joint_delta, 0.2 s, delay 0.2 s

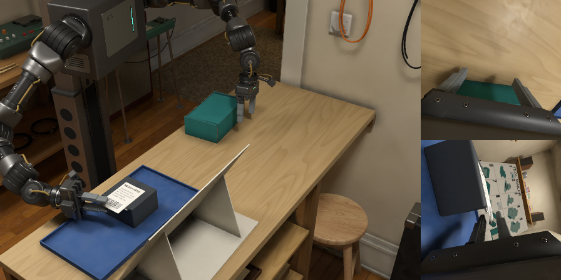R joints 150 134 -147 90 -17 28 -43, 446 -633 929, 98 18 0, 0 0 100, 23. L joints 98 -2 -119 60 -56 24 -24, 633 11 912, 3 -19 -98, -4 -98 19, 100. Torso joints 735. Base. Camera 1173 -1489 1879, -34 75 -56, 91 41 -1

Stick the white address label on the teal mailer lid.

R499501503501498500500478 B500500500
